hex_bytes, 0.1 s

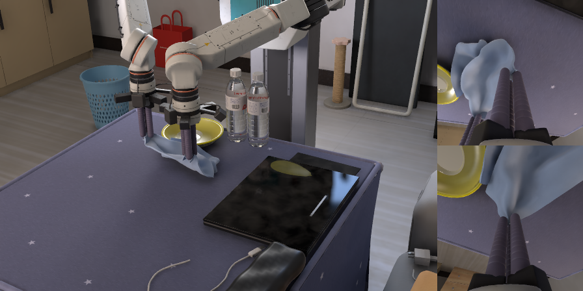R -223 698 1447, 0 100 0, 76 0 -65, 9. L -100 698 1317, 0 100 0, -3 0 -100, 9. Camera 1460, -2 46 89, 100 4 0

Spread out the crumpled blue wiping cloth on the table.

80B7FD7E58018037F2F6980F7F37E28048007F2F60
